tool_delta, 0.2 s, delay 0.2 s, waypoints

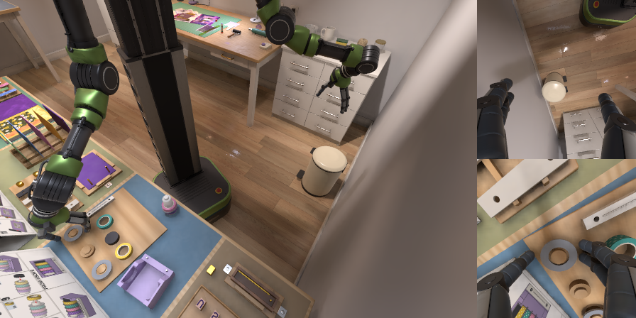R -533 736 292, 0 100 0, 88 0 48, 68, tips 0 -43 146, 12 42 146, -12 42 147. L 447 593 867, 0 100 0, -59 0 81, 126, tips 0 75 145, 12 -74 147, -12 -74 147. Base. Camera 761, 2 76 65, 100 -3 0

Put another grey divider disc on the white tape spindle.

R499500498500500500501i500500500m500500500 L500500500500500500500 B500500500
